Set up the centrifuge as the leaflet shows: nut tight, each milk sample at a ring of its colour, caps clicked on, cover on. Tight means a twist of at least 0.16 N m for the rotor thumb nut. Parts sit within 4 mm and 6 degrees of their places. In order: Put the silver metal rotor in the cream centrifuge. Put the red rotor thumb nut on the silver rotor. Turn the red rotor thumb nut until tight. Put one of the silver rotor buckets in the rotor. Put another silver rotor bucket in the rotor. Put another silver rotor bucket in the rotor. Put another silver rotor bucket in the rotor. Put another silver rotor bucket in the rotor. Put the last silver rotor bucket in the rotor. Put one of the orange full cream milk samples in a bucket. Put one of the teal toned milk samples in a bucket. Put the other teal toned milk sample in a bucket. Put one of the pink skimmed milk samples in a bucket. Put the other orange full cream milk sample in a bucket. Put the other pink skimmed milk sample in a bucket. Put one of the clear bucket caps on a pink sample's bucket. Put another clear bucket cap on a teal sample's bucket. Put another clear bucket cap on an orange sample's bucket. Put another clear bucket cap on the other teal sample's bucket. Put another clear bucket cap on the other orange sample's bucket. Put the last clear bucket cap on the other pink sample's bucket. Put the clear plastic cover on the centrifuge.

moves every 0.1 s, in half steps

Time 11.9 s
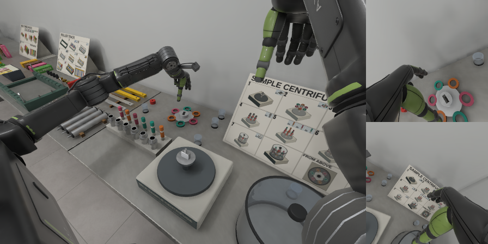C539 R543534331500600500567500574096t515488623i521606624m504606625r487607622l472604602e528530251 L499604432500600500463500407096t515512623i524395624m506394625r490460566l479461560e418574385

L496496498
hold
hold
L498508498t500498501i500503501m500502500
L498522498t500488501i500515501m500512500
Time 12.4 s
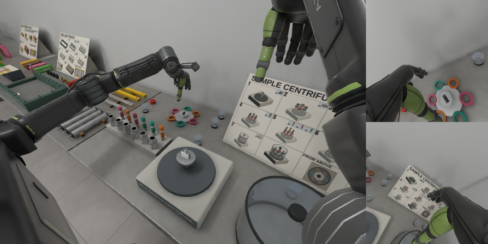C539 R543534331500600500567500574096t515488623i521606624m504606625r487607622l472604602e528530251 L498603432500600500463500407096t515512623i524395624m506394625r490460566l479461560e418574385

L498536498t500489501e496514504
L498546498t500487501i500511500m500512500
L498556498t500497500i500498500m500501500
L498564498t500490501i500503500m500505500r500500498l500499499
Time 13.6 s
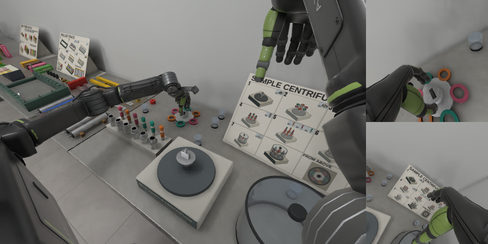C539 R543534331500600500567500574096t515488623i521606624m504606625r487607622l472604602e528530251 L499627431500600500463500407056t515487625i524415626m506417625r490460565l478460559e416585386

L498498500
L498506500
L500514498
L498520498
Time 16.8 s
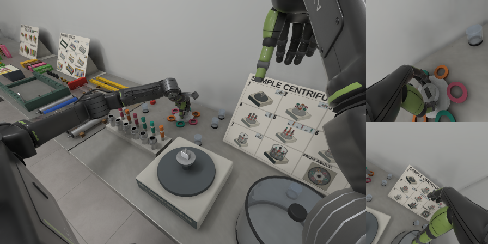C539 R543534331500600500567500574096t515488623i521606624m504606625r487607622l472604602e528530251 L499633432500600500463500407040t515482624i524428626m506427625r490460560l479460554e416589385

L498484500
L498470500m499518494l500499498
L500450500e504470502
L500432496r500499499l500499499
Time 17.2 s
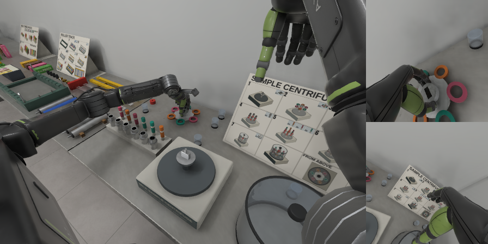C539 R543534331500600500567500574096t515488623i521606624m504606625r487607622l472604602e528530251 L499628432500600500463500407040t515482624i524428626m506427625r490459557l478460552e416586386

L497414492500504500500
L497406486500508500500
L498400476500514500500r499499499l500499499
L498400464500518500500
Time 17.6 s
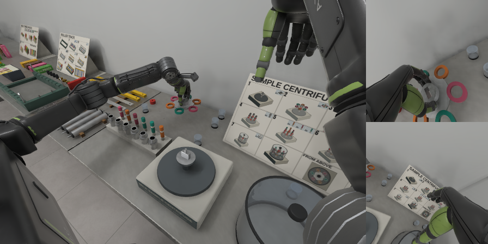C539 R543534331500600500567500574096t515488623i521606624m504606625r487607622l472604602e528530251 L499610429500600500458500409040t515482624i524428626m506427625r490458556l478459552e415577387

L497402454500524500500
L495410448500528500500e488462503
L494422440500532500500
L494438436498534500500
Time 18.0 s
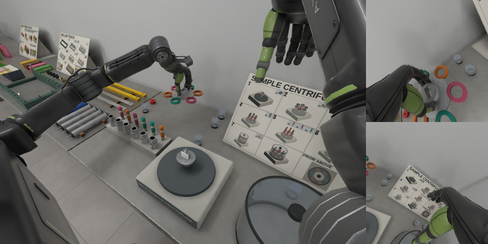C539 R543534331500600500567500574096t515488623i521606624m504606625r487607622l472604602e527531252 L498591418500600500440500420040t515482624i524428626m506427625r490458556l478458551e412570388

L498458434498536500500
L500480436500536500500
L500492436500536500500
L502494436498536500500
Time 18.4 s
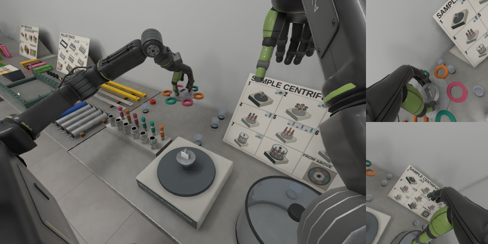C539 R543533331500600500567500574096t515488623i521606624m504606625r487607622l472604602e527531252 L498586406500600500423500436040t515482624i524428626m506427625r490458556l478458551e409570389

L502496436498536500500e492504503
L500496438500536500500
L500496438500536500500
L500496438498536500500
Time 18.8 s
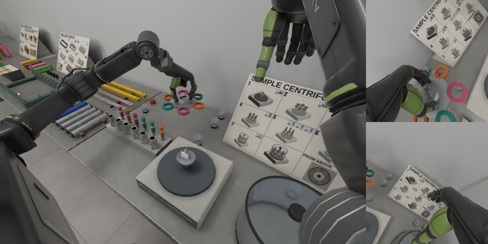C539 R543533331500600500567500574096t515488623i521606624m504606625r487607622l472604602e528531252 L499586393500600501409500459040t515482624i524428626m506427625r490458556l478458551e408571389

L502496438498536500500
L500496438500536500500
L500494436500536498500
L500494436500536498500
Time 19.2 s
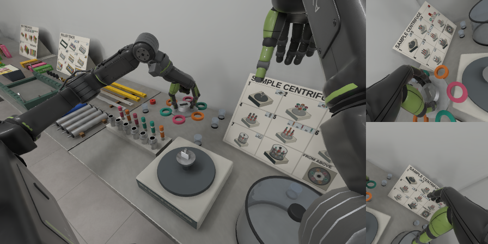C539 R543534331500600500567500574096t515488623i521606624m504606625r487607622l472604602e528531252 L500586378500600500401500488040t515482624i524428626m506427625r490458556l478458551e410573389

L500496436500536500500
L498498438498536500500
L498496440498536500500
L500496440500536500500
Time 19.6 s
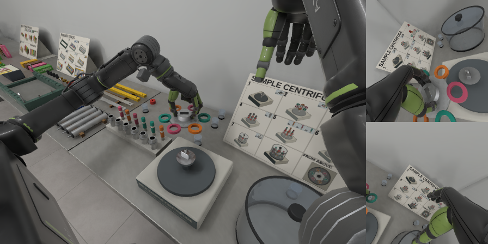C539 R543534331500600500567500574096t515488623i521606624m504606625r487607622l472604602e528531252 L500586366500600500401500511040t515482624i524428626m506427625r490458556l478458551e413575388

L500494440500536500500
L498496440500536500500
L498498440500536500500
L498498438500536500500e527500486
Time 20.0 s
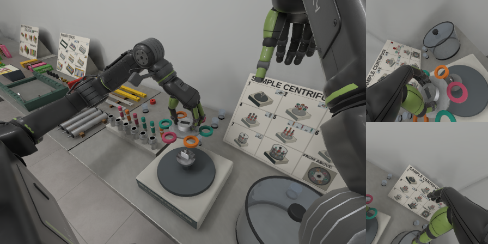C539 R543534331500600500567500574096t515488623i521606624m504606625r487607622l472604602e528531252 L500586352500600500409500541040t515482624i524428626m505427625r490458556l478458551e418576385

L498496442498534500500
L499496448498530500500
L499498456500526500500
L500496464500520500500
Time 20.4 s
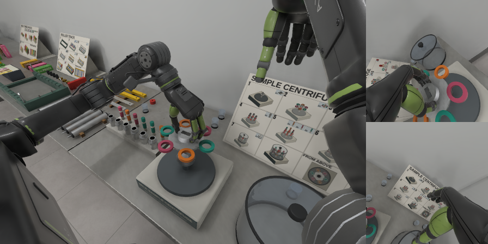C539 R543534331500600500567500574096t515488623i521606624m504606625r487607622l472604602e528530251 L501586342500600500419500559040t515482624i524428626m505427625r490458556l478458551e424576382

L498500476500514500500
L495506488500508500500
L496506496
hold
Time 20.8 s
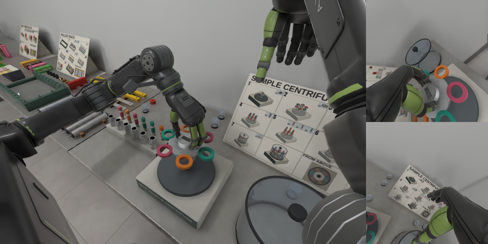C539 R543534331500600500567500574096t515488623i521606624m504606625r487607622l472604602e528530252 L501587337500600500425500566040t515482624i524428626m505427625r490458556l478458551e426577381

hold
hold
L496502498500500498500
L494510500502500498500
L494518500502500498500
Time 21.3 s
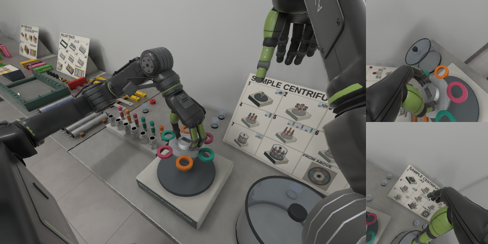C539 R543534331500600500567500574096t515488623i521606624m504606625r487607622l472604602e528530251 L501589337500600500425500566040t515482624i524428626m505427625r490458556l478458551e425578381

L494520500502500498500
L494518500
L496516500
L496512498t501467490i498517495m501518494r500499500
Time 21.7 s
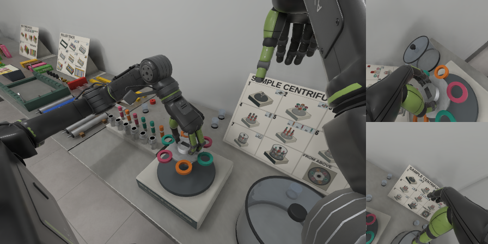C539 R543534331500600500567500574096t515488623i521606624m504606625r487607622l472604602e528530251 L500594338501600501425500566040t515482624i524428626m505427625r490458556l478458551e424581382

L496506498
L496500500
hold
L498496498500500498500
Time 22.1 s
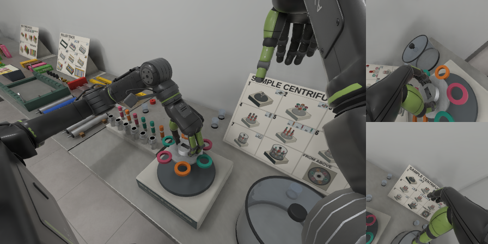C539 R543534331500600500567500574096t515488623i521606624m504606625r487607622l472604602e528530251 L500595338501600501425500566040t514482624i524428625m507427625r490457556l478458551e423582382

L498496498
Lt504466490
L496496500
hold
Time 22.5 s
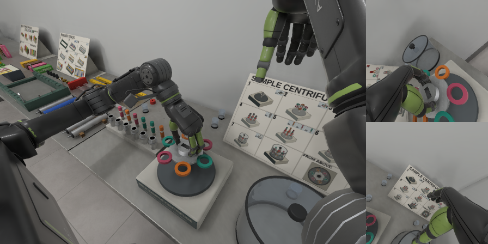C539 R543534331500600500567500574096t515488623i521606624m504606625r487607622l472604602e528530251 L500595337502600501425501566040t514482624i524428625m507427625r490457556l478458551e423582382

hold
L496498498500498500500
L496498498500496500500
L498498500500494500500
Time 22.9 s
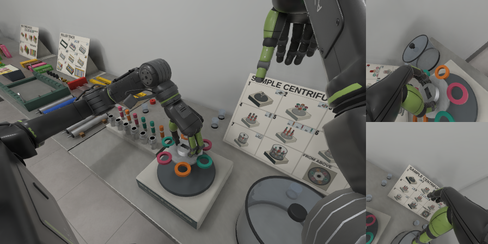C539 R543534331500600500567500574096t515488623i521606624m504606625r487607622l472604602e528530251 L500595337502600501424501565040t514482624i524428625m507427625r490457556l478458551e423583383

L498498500500494500500t505466490
hold
L496496498500498500500
hold
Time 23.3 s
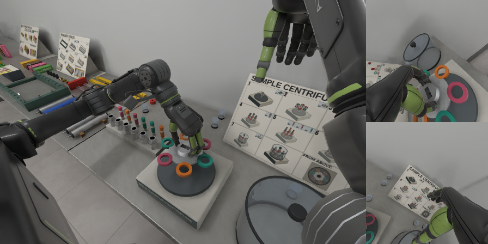C539 R543534331500600500567500574096t515488623i521606624m504606625r487607622l472604602e528530251 L500596337502600501422500563040t516483625i524428625m507427625r490457556l478458551e423583383

hold
L498496500
hold
hold
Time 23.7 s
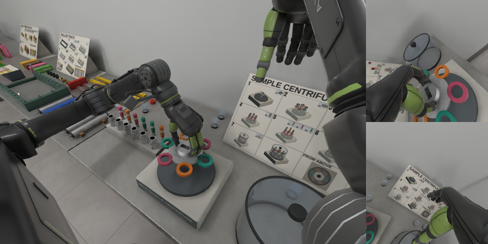C539 R543534331500600500567500574096t515488623i521606624m504606625r487607622l472604602e528530251 L500596337501600501422500562040t516483625i524428625m507427625r490457556l478458551e423582383

L498498500500502500500
hold
hold
L498496500500502498500
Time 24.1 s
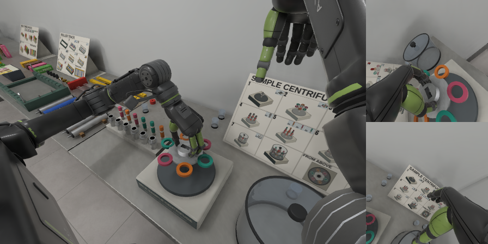C539 R543534331500600500567500574096t515488623i521606624m504606625r487607622l472604602e528530251 L500596338501600501422500563040t516483625i524428625m507427625r490457556l478458551e423583383

hold
L498496500500502500500
hold
L496498500
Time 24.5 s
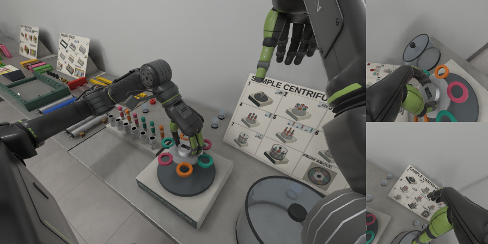C539 R543534331500600500567500574096t515488623i521606624m504606625r487607622l472604602e528530251 L500596338502600501423501564040t516483625i524428625m507427625r490457556l478458551e423583382

L496500500
L496502500
L498502498
L498502498
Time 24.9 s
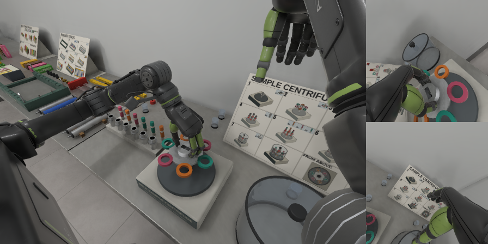C539 R543534331500600500567500574096t515488623i521606624m504606625r487607622l472604602e528530251 L500597338502600501423501564040t516483625i524428625m507427625r490457556l478458551e423583383

L496502498
hold
hold
hold
L498498500
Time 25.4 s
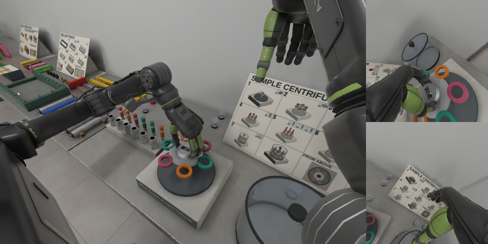C539 R543534331500600500567500574096t515488623i521606624m504606625r487607622l472604602e528530251 L500598338502600501423501564040t516483625i524428625m507427625r490457556l478458551e422584383

L498502500
L498504498
L496504498500502500500
L496504500
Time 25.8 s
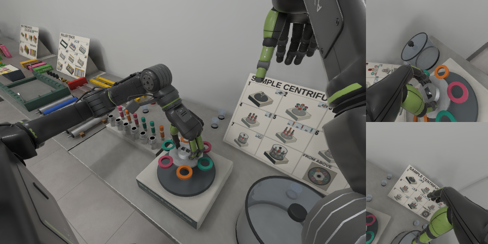C539 R543534331500600500567500574096t515488623i521606624m504606625r487607622l472604602e528530251 L500599338502600501424500565040t516483625i524428625m507427625r490457556l478458551e422585383

L498502500
L498500500
hold
hold
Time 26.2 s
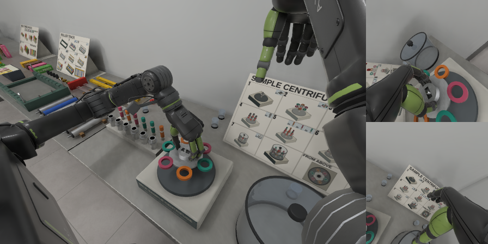C539 R543534331500600500567500574096t515488623i521606624m504606625r487607622l472604602e528530251 L500600338502600501424500565040t516483625i524428625m507427625r490457556l478458551e422585383

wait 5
L496498500
L496500500
L496502500
L496504500
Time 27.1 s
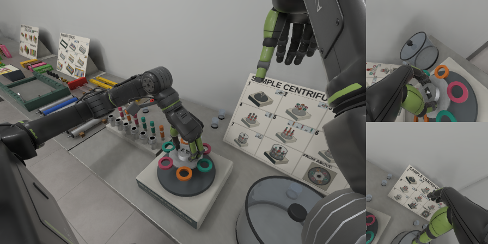C539 R543534331500600500567500574096t515488623i521606624m504606625r487607622l472604602e528530251 L500601338502600501424500565040t516483625i524428625m507427625r490457556l478458551e422586383

L496504500
L496502502
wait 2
L496502500t501482496i498508498m499509497
L496500500t499500500i500501500m500501500
Lt500502500i500498500m500498500
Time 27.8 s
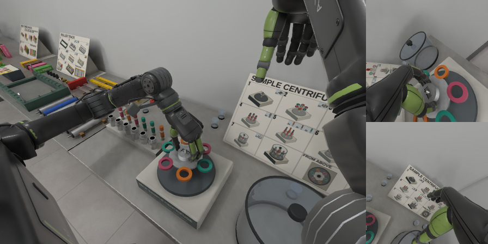C539 R543534331500600500567500574096t515488623i521606624m504606625r487607622l472604602e528530252 L500601338502600501424500565042t516484624i524427625m507426626r490457556l478458551e422586383

L496496502t500504500i500496500m501496500
L496486502t500509500i500490500m500490500r500501502l500501501
L498470502t499507500i500489500m499490500r500503503l500500503
L498454500t499503500i500494500m499494500r500502506l500501503e508466499
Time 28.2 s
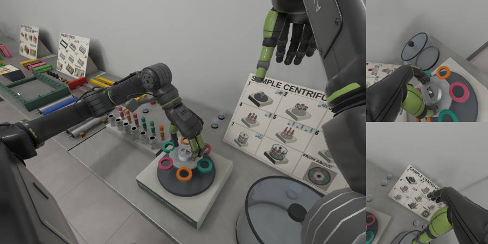C539 R543534331500600500567500574096t515488623i521606624m504606625r487607622l472604602e528530252 L500597338502600501424500565060t516491625i524416626m507416626r490459558l478459553e422585383

L496442502498498502500m499499500r500501504l501502506
L489440519498490502500t500498500
L484448539498480502500t500499500m500501500r500500502l500500503
L476472558498472500500r500500502l500500502
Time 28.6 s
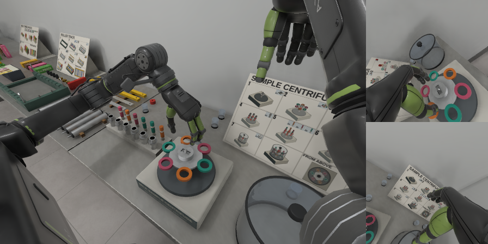C539 R543533331500600500567500574096t515488623i521606624m504606625r487607622l472604602e528531252 L498586344500600500418500557059t515490625i524416625m506416626r490460562l478460558e421577384

L470494568500466500500i500501500r500500502
L470504572500466500500r500500502
L473504574500466500500r500500502l501500501
L470506572500464500500r500500502
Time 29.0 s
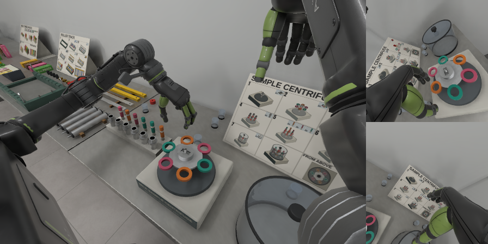C539 R543534331500600500567500574096t515488623i521606624m504606625r487607622l472604602e528531252 L492587360500600500406500534058t515490625i524417625m507416626r490460565l478461559e410578389

L468506570500464500500
L469504572502466500500
L471502574502466500500
L473502574500464500500
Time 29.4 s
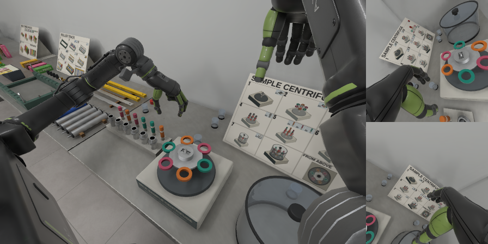C539 R543534331500600500567500574096t515488623i521606624m504606625r487607622l472604602e528531252 L487588373500600500401500512058t515490625i524417625m507416626r490460566l479461560e400578392

L472502572500464500500e456494509
L472502570500466502500
L474500570500466500500
L474502572502464500500
